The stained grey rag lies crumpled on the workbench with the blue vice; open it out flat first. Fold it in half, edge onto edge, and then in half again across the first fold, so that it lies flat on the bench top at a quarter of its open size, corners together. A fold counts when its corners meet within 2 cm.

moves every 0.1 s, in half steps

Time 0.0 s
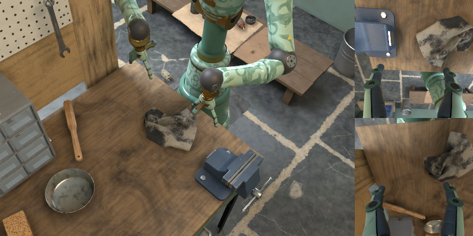C555 R481725461500600500573500432083t500451596i500549597e466681522 L534729416500600500427500568083t500550596i500451597e591690444

R501498502t500501500i500499500 L501498502t500499500i500501500
R504502501t500509500i500488500 L497500516500502500500t500490500i500512500
R510506497500502500500t500512500 L490502536500504500500t500488500
R515508493500504500500t500511500i500490500 L482502556500508500500t500489500i500511500
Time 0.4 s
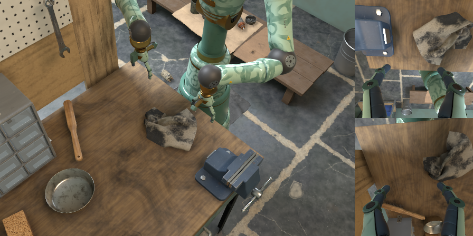C555 R482726460500600500572500431067t500460597i500538597e467682522 L533729421500600500429500570067t500540597i500461597e591691445

R520510490500504500500t500508499i500490499 L478504572500510500500t500492499i500510499
R523514487500504500500t500506500i500489500 L474506579500512500500t500494500i500511500
R523514487498506501500t500505500i500489500 L472506584500512500500t500495500i500511500
R523514487t500506500i500488500 L472506584500512500500t500495500i500512500
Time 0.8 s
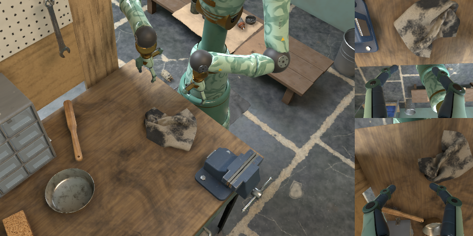C555 R487729457500600500570500429050t500467597i500528597e470683518 L528730436500600500434500575050t500533597i500471597e589696450

R521514487500504500500t500506500i500490500 L473506582500512500500t500494500i500510500
R519512488500504500500t500507500i500495500 L477506574500510500500t500493500i500505500
R516510491500504500500t500507500i500496500 L481504560500508500500t500492500i500504500
R513506496t500504500 L487502540500506500500t500496500
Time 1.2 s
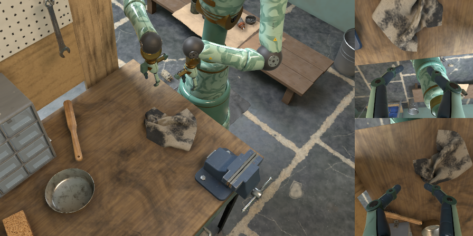C555 R491732454500600500568500426032t500476597i500520597e474685515 L522732452500600500441500581032t500524597i500480597e585699456

Rt500505500 L495500518t500495500
Rt500502499i500496499 Lt500497499i500504499
R501498502t500507498i500490497 Lt500492498i500512496
Rt500501500i500499500 Lt500497499i500504499
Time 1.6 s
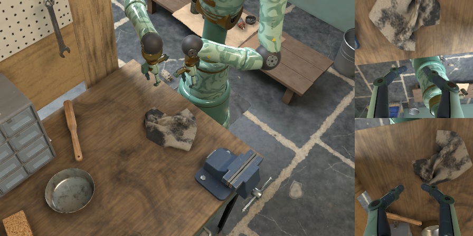C555 R491732454500600500568500426021t500481595i500513596e474685514 L522732453500600500441500581019t500518595i500487595e584700457

Rt500501501i500503501 Lt500499501i500497501
Lt500502501
R501496504 L501498504
hold
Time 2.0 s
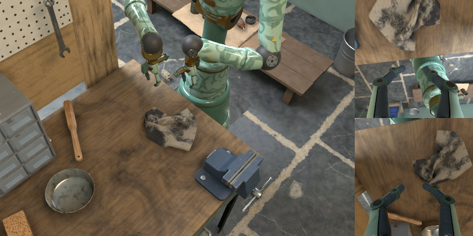C555 R491732454500600500568500426026t500481597i500518597e474685515 L522732453500600500441500581025t500519596i500483597e584700457

hold
hold
R501504502 L501502502
R501514502e502516499 L503512501e499518509
R501526504e504534501 L503526501e496540520
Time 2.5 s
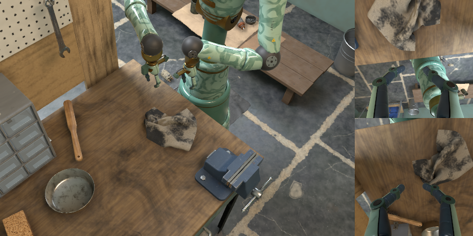C555 R491734454500600500568500426026t500481597i500518597e474686515 L522734453500600500441500581026t500519596i500482597e584701458

R501538504e504546501 L501538502e493552525
R501546502e506548500 L501548502e493552525
R500550500e506548500 L501552502e495550525
R503542501e504544499 L501542502e495548516
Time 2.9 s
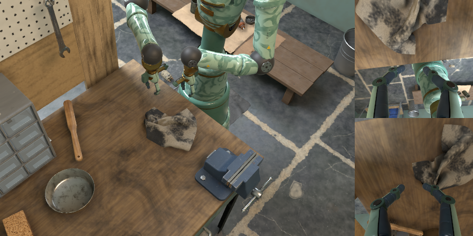C555 R491743454500600500568500426026t500481597i500518597e476697515 L522743453500600500441500581026t500519596i500482597e583712463

R501540502e502544499 L501540502e494546514
R501538502e500542500 L501538504e494546514
R501538502e499542498 L501536502e493546513
R501540502e500544500 L501540502e494546514
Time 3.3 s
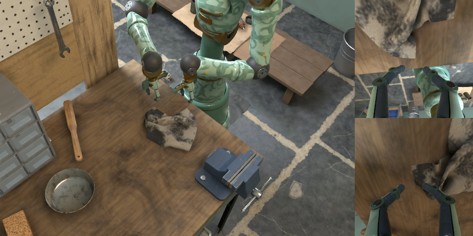C555 R491753454500600500568500426026t500481597i500518597e476706515 L522753453500600500441500581026t500519596i500482597e582722467

R501540502e500544500 L501540502e494546514
R501538502e500544500 L503540501e492546515
R501538502e500544500 L501540502e491548518
R501538502e500546500 L501538502e489548520
